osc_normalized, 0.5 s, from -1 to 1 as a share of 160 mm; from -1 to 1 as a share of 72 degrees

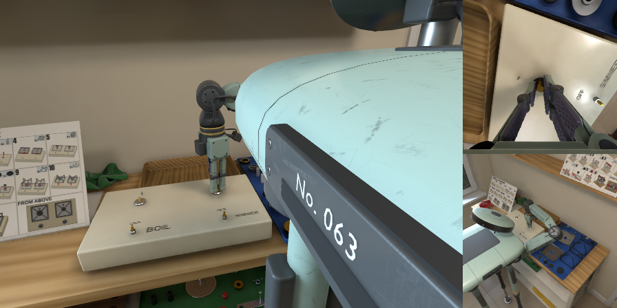R 547 194 93, 1 0 -100, -94 -34 -1, 14. Base. Camera -74 233 443, 91 -13 -39, -15 -99 -4

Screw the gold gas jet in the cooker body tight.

[0.001, -0.002, 0.003, -0.002, 0.000, 0.089, 0.52, 0.000, 0.000, 0.000]
